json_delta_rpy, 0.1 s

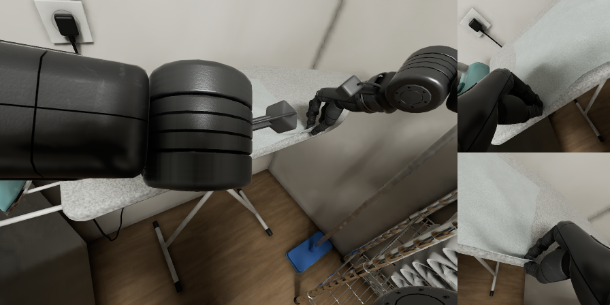R 421 -471 898, 9 -3 -100, 96 -28 9, 11, tips 16 37 125, 21 51 126, 4 75 125, -13 48 122, -28 50 109. L 424 -119 902, 8 0 -100, -100 3 -8, 0, tips 15 -42 126, 22 -52 126, 4 -49 127, -12 -48 122, -28 -50 109. Camera 213 -51 1177, 55 -45 -71, -51 -85 15

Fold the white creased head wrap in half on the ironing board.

{"right": {"position": {"x": -0.6, "y": 0.1, "z": 0.8}, "rotation": {"roll": -0.2, "pitch": 0.0, "yaw": -0.3}, "grip": 0.00, "thumb": {"thumb_x": 0.1, "thumb_y": 1.1, "thumb_z": -0.7}}, "left": {"thumb": {"thumb_x": 0.9, "thumb_y": -5.7, "thumb_z": -1.3}, "middle": {"middle_x": -0.2, "middle_y": 1.6, "middle_z": -1.1}}}
